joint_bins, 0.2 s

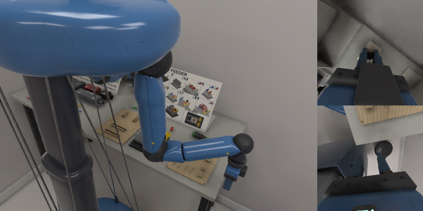R joints 64 -2 111 0 -108 26, 230 -518 76, 0 0 -100, 100 0 0, 40. L joints 3 34 53 -11 -64 26, 711 285 56, 38 18 -91, 43 -90 0, 21. Torso joints 783. Base. Camera -444 -525 855, 73 39 -57, 50 -86 5

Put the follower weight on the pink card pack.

128 128 128 128 128 128 110 127 106 176 136 106 111 1 128 128 128 128
